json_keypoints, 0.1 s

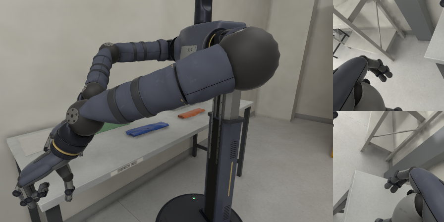R 599 67 897, 0 0 -100, 100 2 0, 57, tips 14 11 125, 24 83 125, 6 83 125, -10 40 66, -22 39 60. L 624 266 896, 0 0 -100, -97 26 0, 58, tips 15 -10 124, 24 -83 125, 6 -84 126, -10 -40 66, -21 -39 60. Base. Camera 523 696 1211, -39 -87 -29, -91 41 0
{"right": {"points": [599.4, 67.3, 1016.5, 560.3, 66.7, 896.7, 637.7, 68.1, 896.4], "thumb": [14.5, 10.7, 124.7], "index": [23.7, 82.9, 125.3], "middle": [6.5, 83.2, 125.3], "ring": [-10.0, 40.1, 65.9], "little": [-21.7, 39.3, 59.5]}, "left": {"points": [623.9, 265.6, 1016.3, 586.2, 276.0, 896.3, 661.6, 256.1, 896.2], "thumb": [14.8, -10.4, 124.3], "index": [23.7, -83.2, 125.1], "middle": [6.5, -83.6, 125.6], "ring": [-10.0, -40.2, 65.9], "little": [-21.1, -38.9, 59.6]}, "base": [0.0, 0.0, 0.000]}

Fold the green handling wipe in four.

{"right": {"points": [599.3, 66.5, 1017.1, 560.2, 66.0, 897.2, 637.6, 67.4, 897.0], "thumb": [14.6, 11.2, 124.7], "index": [23.6, 82.3, 125.3], "middle": [6.4, 82.6, 125.2], "ring": [-10.1, 40.2, 65.5], "little": [-21.3, 39.6, 58.8]}, "left": {"points": [623.5, 265.2, 1016.9, 586.0, 275.6, 896.9, 661.1, 255.7, 897.0], "index": [23.6, -83.4, 125.1], "middle": [6.4, -83.6, 125.6], "ring": [-10.0, -40.2, 65.8], "little": [-20.8, -38.8, 59.7]}, "base": [0.1, 0.0, -0.116]}
